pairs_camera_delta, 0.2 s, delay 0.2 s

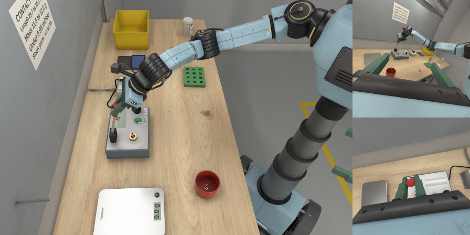R -201 -27 860, -67 54 52, -11 -76 64, 18. L 392 78 605, -82 -41 40, 57 -66 49, 110. Camera 858, 4 -66 -75

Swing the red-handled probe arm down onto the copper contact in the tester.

R: position x=+55 y=+23 z=+28 rotation rx=-0.6 ry=+1.8 rz=+1.7 grip=-2 | L: position x=+1 y=+0 z=+0
